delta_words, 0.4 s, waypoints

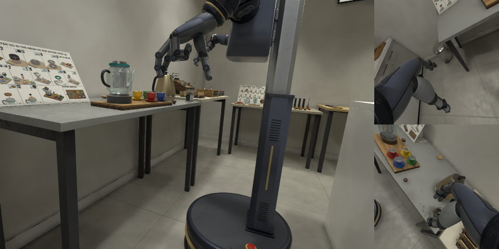R 98 -159 1585, 7 98 -19, -100 6 -6, 52, tips 15 14 125, 23 81 126, 6 81 126, -10 40 66, -21 39 60. L -8 -26 516, 0 100 0, 100 0 -8, 96, tips 15 12 123, 24 -106 124, 7 -106 126, -10 -40 66, -21 -39 60. Base. Camera 931, 1 19 98, 100 -7 0

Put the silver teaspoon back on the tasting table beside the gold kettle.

R left 16 down 21 tipaway 16 cw 2 tipleft 1 close 15t500508500i500490500m501491500r499500500l500500500 L right 0t500500500i500500500m500500500r500500500l500500500
